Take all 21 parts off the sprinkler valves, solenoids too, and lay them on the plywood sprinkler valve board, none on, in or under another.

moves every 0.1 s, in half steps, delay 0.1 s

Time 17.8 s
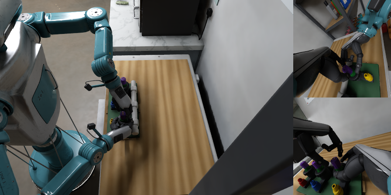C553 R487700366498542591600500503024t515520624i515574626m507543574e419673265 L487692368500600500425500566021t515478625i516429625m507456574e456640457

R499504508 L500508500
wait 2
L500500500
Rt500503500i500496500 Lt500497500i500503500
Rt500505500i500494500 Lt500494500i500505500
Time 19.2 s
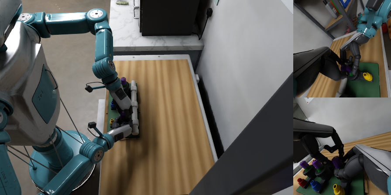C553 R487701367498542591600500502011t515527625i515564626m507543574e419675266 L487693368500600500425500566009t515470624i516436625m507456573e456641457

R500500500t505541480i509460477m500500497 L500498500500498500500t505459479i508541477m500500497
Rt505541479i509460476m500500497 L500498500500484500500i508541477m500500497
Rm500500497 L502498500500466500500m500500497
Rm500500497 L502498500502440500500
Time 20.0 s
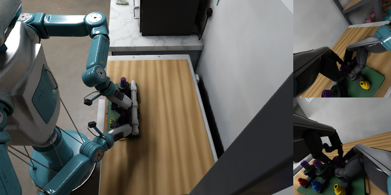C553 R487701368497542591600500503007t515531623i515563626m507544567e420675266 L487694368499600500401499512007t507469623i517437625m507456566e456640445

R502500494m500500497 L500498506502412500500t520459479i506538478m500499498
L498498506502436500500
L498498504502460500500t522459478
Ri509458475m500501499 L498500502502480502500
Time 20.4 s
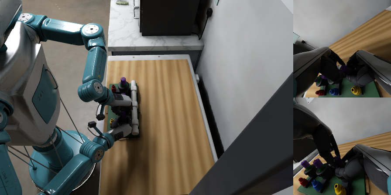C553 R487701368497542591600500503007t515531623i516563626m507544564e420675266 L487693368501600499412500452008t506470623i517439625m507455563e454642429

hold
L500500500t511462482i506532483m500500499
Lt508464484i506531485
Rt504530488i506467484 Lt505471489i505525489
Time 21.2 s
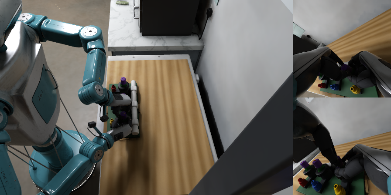C553 R487701367497542591600500503010t515530624i516564626m507545563e419675266 L487693369500600500417500444012t519473625i515437625m507455562e454643427

Rt500499499i500501499 L500490498t499501500i500498500
R502498496t500495499i500504499m500499502 L500478500t499505499i500495500m500500502
R501494490t500493500i500507499m500499506 L500462500t498507499i500493500m500499504e498462500
R501490480t500493501i499505500m500498507 L500450502500502500500t498504500i500495500m500502507e498452504
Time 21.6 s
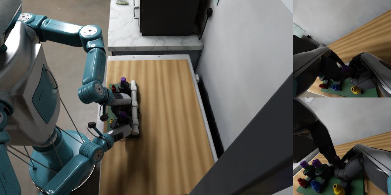C553 R487701367498542591600500502014t515526623i516567625m507544563e419674266 L487691369500600500417500445017t517476625i515434625m507455564e454641427

R500484466t500498501m499499507 L499452512500516500500t499500500i500498500m499502508e502458526
R501480456498502502500m499500505 L498462526500530500500e506462555
R500482468489512507500i500499500m500501504 L499470540500538500500e505456573
R497486484481520513500 L499480546500538500500m500500502
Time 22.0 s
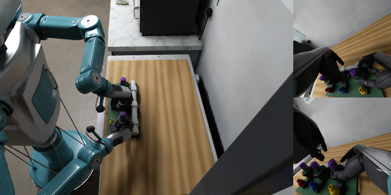C553 R487698360498543590600501502021t515521624i515572625m506543572e417667262 L487681371500600500411500454021t516479624i515429625m506457572e454632432

R497486492477526517500 L499486550500538500500
R498484494477526517500 L501490550500538502500t499499500
R496482498477526515500 L501492550500538502500
R496482502477526515500 L499496550500538500500
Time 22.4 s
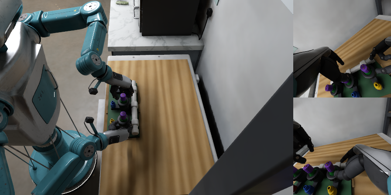C553 R487695357508556582598511484020t515522624i515572625m507543574e417668262 L487678382500600500402500481020t516478624i515429625m506457574e455628450

R496482506477526517500 L499498550500538500500
R495484508475526516500e561504542 L499498552500536500500
R493486510475526516500e569502551 L501500552500536500500
R495486512475526516500e572500561 L501500552500538500500
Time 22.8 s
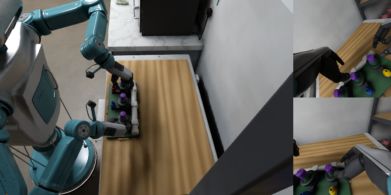C553 R486692357515570570591518463020t515522624i515572625m507543574e427669268 L487677393500600500400500510020t515478624i515429625m506457574e452629468

R495488514475526516500 L501502550500538502500
R495486514475526516500 L499504550500538502500
R495488516475526516500e571472575 L499506550500538500500
R495488516475526516500e568450569 L501508550500538500500
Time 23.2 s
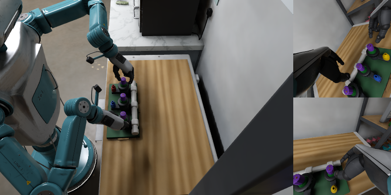C553 R485689359518583553579520442020t515522624i515572625m507543574e442669281 L487677404500600500407500537020t515478624i515429625m506457574e446633484

R497488516475526516500e560438566 L499510550500538500500
R497490516477526519500e550420563 L499514550500538500500
R497490516477526517500e540400559 L499518548500538500500
R497490516475526516500e532396562 L499526542500536500500
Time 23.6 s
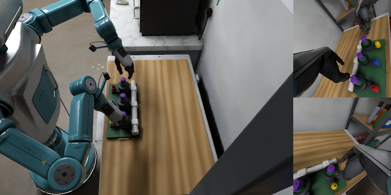C553 R484687362515593535564517425020t515522624i515572625m507543574e455656294 L487680414500600500421500562020t515478624i515429625m506457574e438637496

R497490516475526516500e524406568 L500536528500528500500
R499490516477526517500e515420569 L501546514500520500500
R499490516477526517500e509434573 L502544504
R497496516477526515500e503442572 L500538502
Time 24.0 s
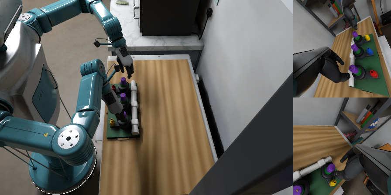C553 R484685364509598515546509412020t515522624i515572625m507543574e460636308 L487687421500600500437500577020t515478624i515429625m506457574e434642501

R497510514483520513500e500460560 L498528500
R499526510489514509500e499480540 L498516500
R500536502e500494524 L500508498
R500536500498502502500e499494512
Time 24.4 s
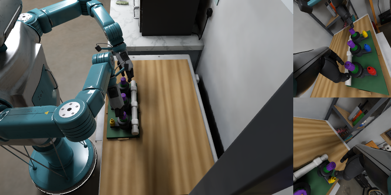C553 R483687367500600501531501405020t515522624i515572625m507543574e461627321 L487693421500600500437500578020t515478624i515429625m506457574e434644501

R500526500e497488508
R500516500e497488508
R500508500e500498504
hold
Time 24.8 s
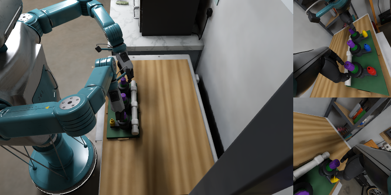C553 R483693367499600500530500405020t515522624i515572625m507543574e461625324 L487694421500600500437500578020t515478624i515429625m506457574e434645501

hold
hold
R493500522e496486524 L513500483
R487498539e493478542 L524500470
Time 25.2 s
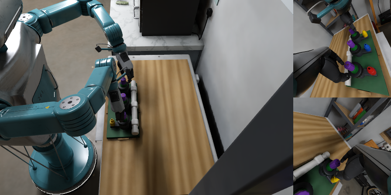C553 R483694367499600500530501405020t515522624i515572625m507543574e461625324 L487693420500600500437500578020t515478624i515429625m506457574e434645501

R494498530e496486534 L516500475e524504474
R505500510 L499500486
R516500501 L487500491
R524500500i501497500 L478500493t503498500
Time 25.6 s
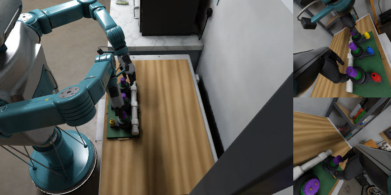C553 R482693372499600500530500405021t515522624i514574625m507544574e460623330 L490693416500600500437500578022t512479624i515429625m506457574e438645497

R530500504i502496500 L475500486t506498500
R529500512i502493500 L477500480500500502500t509497500
R523500518i502490499 L482500475t512494500
R517502511i502489499 L481500479t513490500
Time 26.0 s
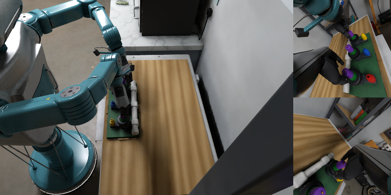C553 R488693373499600500530500404024t515522624i514578626m507544574e460623331 L486693414500600501437500578028t508486624i515429625m506457574e437645498

R522502469i502488498 L463500514t511486500
R527502432 L451500551t505488499
R516500445i499500500 L465500546t498498500
R497498478i499504501 L493500522t495503500
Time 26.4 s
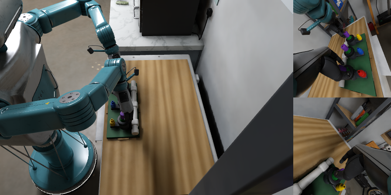C553 R492694365499600501530501405019t515521624i516566624m507544574e461624326 L478693419500600500437500578016t521473624i515428626m506457574e433646502

R486500495t499503500i499505501 L513502509t495504500
R478500499 L523500510t497503500
R472500496t495505499 L527500518i498503499
R470502492t491505499 L526502526
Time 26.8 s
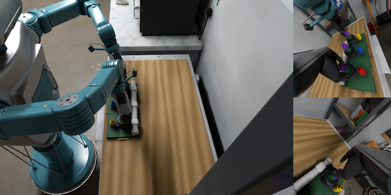C553 R490693364500600501530501405023t524519625i515571625m507544574e460623323 L480693420500600499438500578022t516477624i517424626m506457574e431646504

R471502486e497488486 L516502527i498509499
R471500488t488508499e492478493 L513500517i500510499
R470502522t486513498e494478536 L531500480i501511499
R474502562t492513498e498494566 L550500445i501508499e553494451
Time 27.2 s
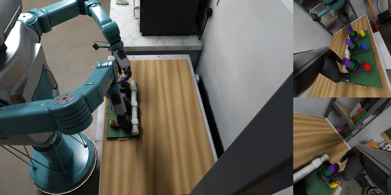C553 R484693363500600501530501405023t514520625i515571625m507544574e459620322 L484693424500600500437500578020t515478624i514429625m506457574e430646504

R486500557t500503500 L537500454i501501500
R500500524t504497501 L507500480i500497501
R514498503t505496501 L485498491i500496501
R524500500i501496499 L477500490
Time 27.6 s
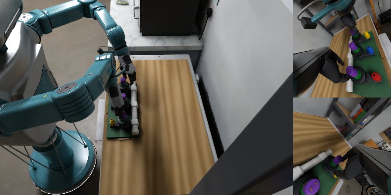C553 R482693372499600500530500405019t513525624i514575626m507544574e459620331 L490693416500600500437500578021t512480624i515430625m506457574e438645497

R530500504i502495499 L477500486t504497500
R527500512t501499500i502492499 L479500481t507496500
R523500518i502489499 L482500475t510494500
R519500511i502488499 L481500479t512490500
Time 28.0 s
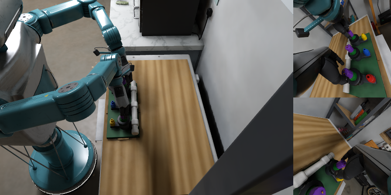C553 R487693373499600500530500404023t515523624i514578626m507544574e460621332 L486693414500600501437499578028t508486624i515429626m506457574e438645497

R524500472i502487499 L463500514t511485499
R527500432i501491499 L451502551t506487499
R514500443i499500500 L465500548t499498500
R497500478i499505500 L493500522t496503500
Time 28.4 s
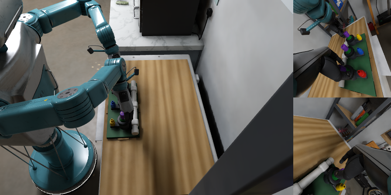C553 R492693365500600501530501405017t516522624i516565625m507544574e460621328 L478693419500600500437500578016t520473624i515428626m506457574e433645502

R486502497i499505501 L515502509
R478500501t497503500 L523502510t497503500i499504499
R472500496t495503499 L525500518i499504499
R471502490t491503500 L524502526
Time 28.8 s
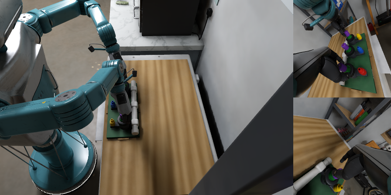C553 R490693364500600501530501405022t523520625i515571626m507544574e459620325 L480693420500600499438500578022t516477624i516424626m506457574e431646504

R473502484t488505499 L518502527i499509498
R473502482t487509499 L511500521i500511498
R478502503t487514498 L518500495i500512498
R484502527t494513498 L526500474i501510499e528494476
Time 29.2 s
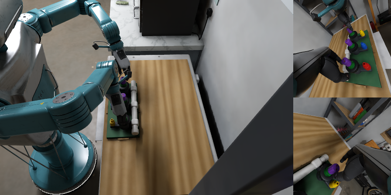C553 R484693363500600501530501405023t512519625i515571626m507544574e459619322 L484693425500600500437500578020t515478624i515428625m506457574e430646505

R492502528t502502500 L519502479i500504500e521492481
R497500512t505497501 Li500497501
Rt505496501 L500498498i500495501
L500498498
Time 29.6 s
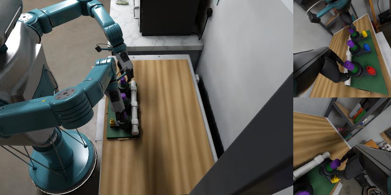C553 R483693367500600500530500405018t513524624i515571626m507544574e459619326 L487694421500600500437500578018t515478624i515432625m506457574e434645501

R498500504 L504500496
R493498522 L515500485
R490498537 L524498472
R496500530 L516498475
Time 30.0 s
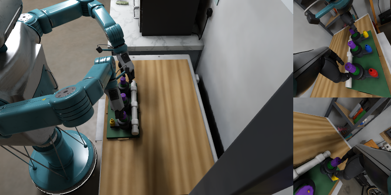C553 R482693370499600500530501405020t515523625i515571626m507544574e459620328 L489693418500600500437500578020t515478624i515429625m506457574e435645500

R505500510 L499500486
R518500503 L483500491
R528500498i501496499 L472500494
R529500486i502495499 L470500506t506498500
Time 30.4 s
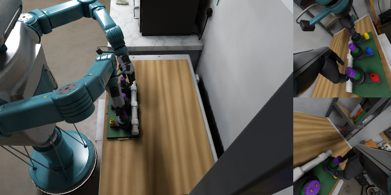C553 R483693372499600500530500405022t515522625i513576626m507544574e459620331 L488693416500600500437500578021t509479624i515429625m506457574e438645497

R520500475i503492499 L471500516t510497500
R509498481i502493499 L481500513t509496500
Ri500498500 L494498506500500500500t503498500
R502500498i499501500 Lt499500500
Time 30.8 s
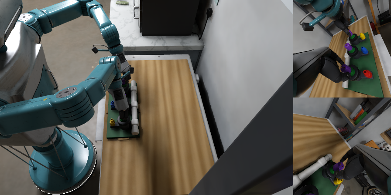C553 R487693368499600500530501405019t515522625i516569625m507544574e460620328 L484693418500600500437500578019t518477624i515429625m506457574e434645501

Lt498501500
Lt498501500
hold
Rt501504500i500499501 Lt499498500i500502500
Rt501506500i500496501 Lt499496500i500504500
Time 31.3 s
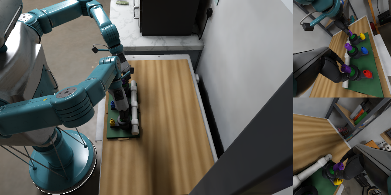C553 R487693368500600500530501405019t515522625i515571625m507544574e459620328 L484693418500600500437500578019t516477624i515429625m506457574e434645501

Ri500495500 Li500504500
Rt500505500i500493500 Lt500496500i500504500
Rt500500499i500493500 Lt500497500i500504500
Rt500501500i500498500 Lt500497500i500504500
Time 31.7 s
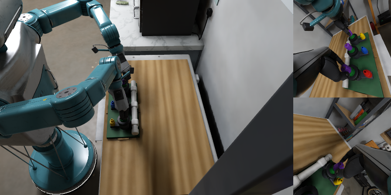C553 R487693368500600500530501405012t515527625i515565626m507544574e459620328 L484693418500600500437500578013t515473624i515433625m506457574e434645501

Rt501508498i501493498m500500499 Lt500501500i500501500
Rt501517496i502487495m500500497 Lt501494498i501506498m500500499
Rt502521494i503483494 Lt501487496i502513496m500500497
Ri503483494m500500497 Lt501482495i502517495
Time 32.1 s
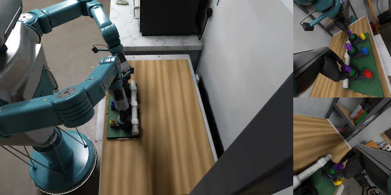C553 R487693368500600500530501405010t515528624i515563625m507544572e460620328 L484693418500600500437500578011t515472624i516435625m506457573e434645501

R500500500500498500500i503482494m500500497 L500500500500498500500i502516495m500500497
R500504500500490500500m500500497 L500504500500490500500i502516495m500500497
R500506500500476500500m500500497 L500508500500482500500t502483495m500500497
R502506500500442500500e494482472 L500508500500476500500m500500497
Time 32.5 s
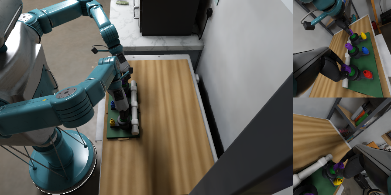C553 R487693368500600500535500406010t515529624i516563625m507544568e459620327 L484693418500600500434500575010t514471624i515436625m506457569e434645501

R502506500500408500500m500500497 L500508500500470502500m500500497
R502506500500390500500 L500508500502440502500e515518485
R502506500500386502500m500500497 L500508500502406502500m500500497
R502508500500386502500 L502508500500388500500
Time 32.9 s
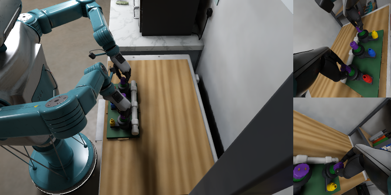C553 R487693368500600500586500449010t515529624i515563625m507544565e457616317 L484693418500600500412500547009t514471624i515436625m506457566e436646499

R502508500502386500500e473502400 L502508500500386500500e559498424
R500508502502386502500m500501499 L502508500500386500500m500499498e560492412
R500508502500390502500 L502508500502388500500e556478408
R500508500500404500500 L500508500502404502500e544462415
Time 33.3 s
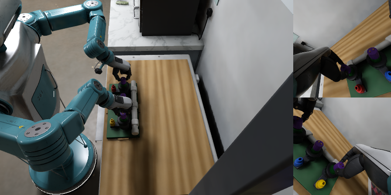C553 R487693369500600499596500529010t515529624i515563625m507545563e451615297 L484693418500600499406500467010t513471624i515436625m506456563e446646485

R498508498502420502500e480496467 L502506502502422502500e531456428
R500508500502430502500e487490485 L502508502502428500500e520456439
R502506500502444500500e495504488 L500508502502418500500e516450433
R502504500502460500500e501524484 L500506500502402502500t504484495i502515495m500499500e513444423
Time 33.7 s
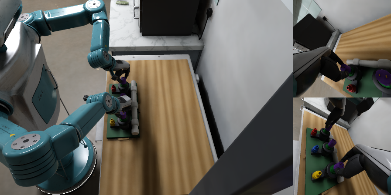C553 R487693369500600500565500576008t516530624i516562625m507545563e446615289 L484693419500600500441500419008t514470623i515438625m506456563e453637470

R502498500500478500500e501528484 L502498500502422502500e506454438
R502490500 L502490500500464500500e500468470
R500488500500498500500 L502488502e497476490
Le498490498
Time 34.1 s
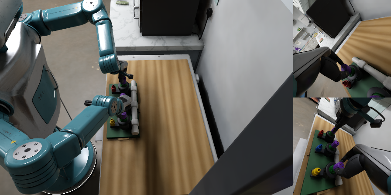C553 R487692369501600500553500584010t516529624i516563626m507545563e446618286 L484692418500600500480500402010t515471624i515437625m506455563e454628458

hold
hold
R500494500 L500490500e498490498
R500486500 L500480502t501484496i502515495e494474496
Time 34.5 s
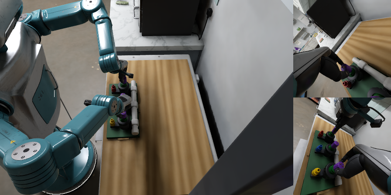C553 R487691369500600500553500585010t516529624i516564626m507545563e446618286 L484691419500600500480500402010t516471624i515437625m506455563e454627458

R500478500t501516495i502484494 L505470508500508500500t501485496i502514496e491474509
R502474496500504500500i502484495 L515464519500518500500t501486496i502513496e490478523
R509478483500508500500t501515496i502485495 L530474536500528500500e486480537
R516486467500512502500 L543488551500534500500
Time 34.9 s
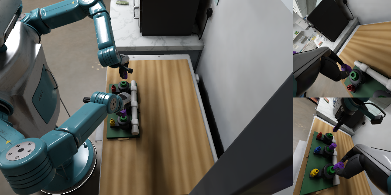C553 R487687368501600500555500584010t515529624i515564625m507545563e445616286 L486685421500600500471500404010t516471624i515436625m506455563e452622461

R523502453500516500500 L544504555500536500500t501487497i502513496
R526518446500518500500t501515496i502486496 L544512557500536500500
R526532444500520500500e488538467 L544518555500538498500
R528542446500522500500e490544467 L545524553500538498500
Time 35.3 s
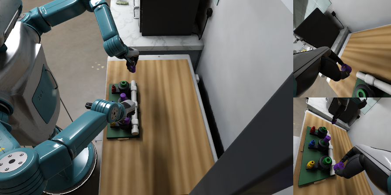C553 R492688357500600500565500576010t515529624i515564625m507545563e441618280 L496686433499600500447500415011t516471624i515436625m506455563e449621472

R523550451500520500500 L543530551500536500500
R519550461500518500500 L541534551500536500500
R514550471500518500500 L539540549500536498500
R512548477498516500500 L537544547500536498500
